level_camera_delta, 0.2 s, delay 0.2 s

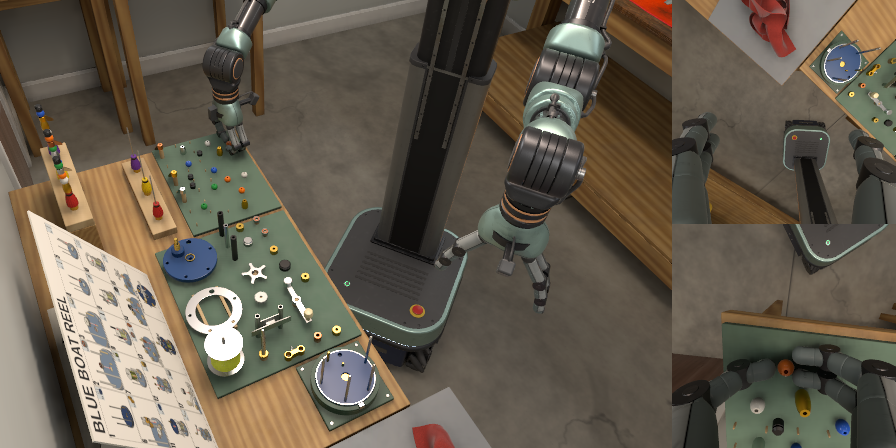R -188 1008 1127, 0 100 0, 62 0 -78, 14, tips 0 -16 129, 12 15 130, -12 15 131. L 278 696 518, 0 100 0, -92 0 39, 126, tips 0 75 145, 12 -74 147, -12 -74 147. Base. Camera 1007, 6 75 66, 100 -7 0

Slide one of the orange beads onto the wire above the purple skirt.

R500501500500500500487t500506500i500492500m500492500 L500500500500500500500
